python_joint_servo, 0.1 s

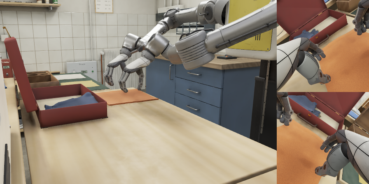R joints -8 91 -22 122 53 -30 42, 487 -479 60, -1 11 -99, 99 15 0, 55, tips 13 15 134, 25 86 135, 7 87 135, -12 87 131. L joints 71 -11 -84 86 28 -96 112, 474 -311 63, 1 -11 -99, -100 -1 -1, 55, tips 13 -15 135, 25 -86 136, 6 -87 136, -11 -87 131. Torso joints 713. Base. Camera 867 747 311, -36 -90 -23, -93 37 -1
right.servo_j([-0.148, 1.585, -0.380, 2.137, 0.925, -0.517, 0.727])
right.gripper.move(0.055)
right.move_thumb(0.013, 0.015, 0.134)
right.move_index(0.025, 0.086, 0.135)
right.move_middle(0.007, 0.087, 0.135)
right.move_ring(-0.012, 0.087, 0.131)
left.servo_j([1.235, -0.189, -1.463, 1.493, 0.491, -1.667, 1.949])
left.gripper.move(0.055)
left.move_thumb(0.013, -0.015, 0.135)
left.move_index(0.025, -0.086, 0.136)
left.move_middle(0.006, -0.087, 0.136)
left.move_ring(-0.011, -0.087, 0.131)
torso.move(0.713)
base.move(0.000, 0.000, 0.000)

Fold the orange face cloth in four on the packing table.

right.servo_j([-0.143, 1.527, -0.394, 2.118, 0.866, -0.541, 0.730])
right.gripper.move(0.056)
right.move_thumb(0.012, 0.015, 0.134)
left.servo_j([1.217, -0.195, -1.482, 1.468, 0.476, -1.642, 1.952])
left.move_thumb(0.012, -0.015, 0.134)
left.move_middle(0.006, -0.087, 0.135)
base.move(0.000, 0.000, -0.001)
